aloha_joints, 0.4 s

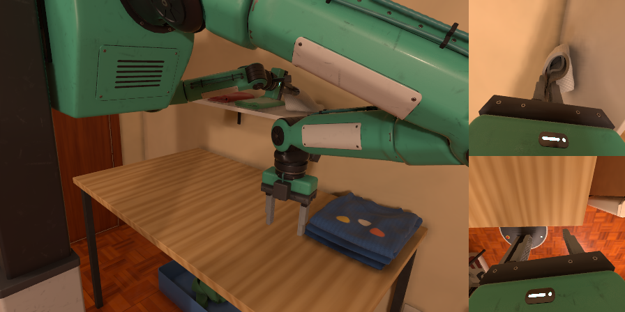R joints 37 66 -82 133 45 -77 62, 314 -276 222, 1 -1 -100, 17 -99 1, 66. L joints 49 17 -50 81 -7 -48 -37, 844 89 450, 96 -10 -27, -26 4 -96, 10. Torso joints 877. Base. Camera -223 -611 584, 69 65 -32, 69 -72 4
[0.853, 0.299, -0.866, 1.421, -0.129, -0.833, -0.637, 0.09, 0.643, 1.147, -1.425, 2.325, 0.793, -1.336, 1.082, 0.60, 0.877, 0.000, 0.000, 0.000]

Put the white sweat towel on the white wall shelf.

[0.788, 0.290, -0.852, 1.457, -0.237, -0.859, -0.576, 0.05, 0.643, 1.147, -1.425, 2.325, 0.793, -1.336, 1.082, 0.60, 0.877, 0.000, 0.000, 0.000]
